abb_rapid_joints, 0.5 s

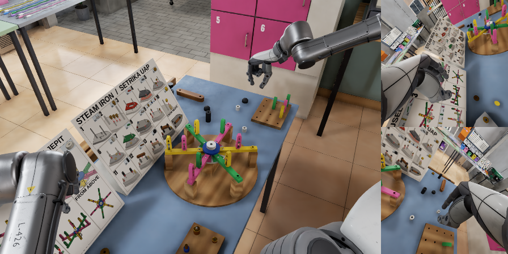R joints 113 62 -117 106 82 -32 51, 719 -180 197, 0 0 -100, 91 41 0, 10, tips 15 32 134, 17 69 136, 7 47 80, -11 43 71. L joints 110 120 -103 119 110 -55 -7, 483 532 244, 0 0 -100, -92 40 0, 32, tips 15 -27 134, 25 -75 135, 7 -75 135, -11 -44 71. Torso joints 627. Base. Camera -8 464 804, 68 -34 -66, -46 -89 -2
T_ROB_R: MoveAbsJ [113.4,61.6,-117.2,106.2,81.7,-32.3,51.2], vmax, fine, tool0;
T_ROB_R: g_MoveTo 10.0;
T_ROB_R: Set_thumb [15.5,31.7,134.1];
T_ROB_R: Set_index [16.8,69.1,135.9];
T_ROB_R: Set_middle [6.5,46.7,79.7];
T_ROB_R: Set_ring [-10.6,43.2,71.0];
T_ROB_L: MoveAbsJ [110.3,119.7,-103.4,118.7,109.6,-55.3,-6.6], vmax, fine, tool0;
T_ROB_L: g_MoveTo 32.2;
T_ROB_L: Set_thumb [14.6,-26.5,134.2];
T_ROB_L: Set_index [25.3,-74.8,135.1];
T_ROB_L: Set_middle [6.7,-75.2,135.4];
T_ROB_L: Set_ring [-10.8,-43.6,71.4];
Set_torso [626.8];
Set_base [0.0,0.0,0.0];

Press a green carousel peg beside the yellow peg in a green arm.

T_ROB_R: MoveAbsJ [107.1,68.6,-111.0,96.1,107.1,-33.3,9.5], vmax, fine, tool0;
T_ROB_R: g_MoveTo 10.3;
T_ROB_R: Set_thumb [15.1,31.9,134.1];
T_ROB_R: Set_index [16.6,68.8,135.9];
T_ROB_R: Set_middle [6.5,47.0,79.6];
T_ROB_R: Set_ring [-10.6,43.1,71.1];
T_ROB_L: MoveAbsJ [110.4,119.6,-103.3,118.6,109.7,-55.6,-6.6], vmax, fine, tool0;
T_ROB_L: g_MoveTo 32.1;
T_ROB_L: Set_thumb [14.4,-25.8,134.2];
T_ROB_L: Set_index [25.3,-74.0,135.1];
T_ROB_L: Set_middle [6.7,-75.6,135.4];
T_ROB_L: Set_ring [-10.8,-43.6,71.5];
Set_torso [625.0];
Set_base [-0.1,0.2,0.0];
